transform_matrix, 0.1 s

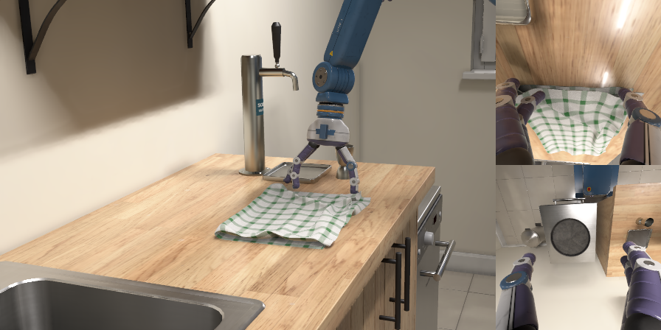R 532 -233 1334, 0 0 -100, 0 100 0, 126, tips 0 -75 146, 12 74 147, -12 74 147. L 537 302 935, 4 22 -97, -100 0 -4, 126, tips 0 70 146, 12 -89 139, -12 -59 146. Camera 76 1709 1340, 40 -88 -23, -91 -41 -4
right matrix: -1.000 -0.003 -0.003 0.532 -0.003 1.000 0.000 -0.233 0.003 0.000 -1.000 1.334; gripper: 0.126; thumb: 0.000 -0.075 0.146; index: 0.012 0.074 0.147; middle: -0.012 0.074 0.147
left matrix: 0.008 -0.999 0.036 0.537 -0.975 0.001 0.224 0.302 -0.224 -0.037 -0.974 0.935; gripper: 0.126; thumb: 0.000 0.070 0.146; index: 0.012 -0.089 0.139; middle: -0.012 -0.059 0.146

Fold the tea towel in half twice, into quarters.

right matrix: -1.000 -0.003 -0.003 0.533 -0.003 1.000 0.000 -0.233 0.003 0.000 -1.000 1.334
left matrix: 0.007 -0.999 0.038 0.543 -0.975 0.002 0.223 0.293 -0.223 -0.038 -0.974 0.939; thumb: 0.000 0.071 0.145; index: 0.012 -0.089 0.138; middle: -0.012 -0.058 0.147
